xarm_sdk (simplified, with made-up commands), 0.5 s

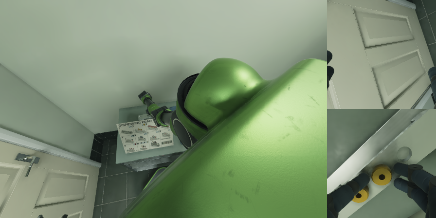R 527 -450 74, 6 4 -100, 96 28 7, 32, tips 0 -25 145, 12 25 147, -12 24 146. L 427 422 183, 68 18 -71, -68 -18 -71, 126, tips 0 75 145, 12 -74 147, -12 -74 147. Base. Head -52 55. Camera 78 -58 991, 35 -45 -82, -79 -61 0
right.set_servo_cartesian([526.9, -449.6, 74.3, 176.2, -1.6, 106.3])
right.set_gripper_position(218)
right.move_thumb(0.0, -25.2, 145.4)
right.move_index(11.5, 24.6, 146.9)
right.move_middle(-11.5, 24.0, 146.4)
left.set_servo_cartesian([427.1, 421.5, 183.2, -134.9, 0.0, -75.0])
left.set_gripper_position(850)
left.move_thumb(0.0, 75.2, 145.4)
left.move_index(11.5, -74.1, 146.5)
left.move_middle(-11.5, -74.1, 146.5)
base.move(0.0, 0.0, 0.0)
head.move(-52.1, 54.9)

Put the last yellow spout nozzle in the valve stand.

right.set_servo_cartesian([523.6, -453.9, 114.2, 178.6, -0.4, 111.8])
right.set_gripper_position(217)
right.move_thumb(0.0, -25.2, 145.3)
right.move_index(11.5, 24.2, 146.9)
right.move_middle(-11.5, 23.9, 146.3)
left.set_servo_cartesian([427.2, 421.7, 183.2, -134.9, 0.0, -75.0])
head.move(-52.0, 55.0)
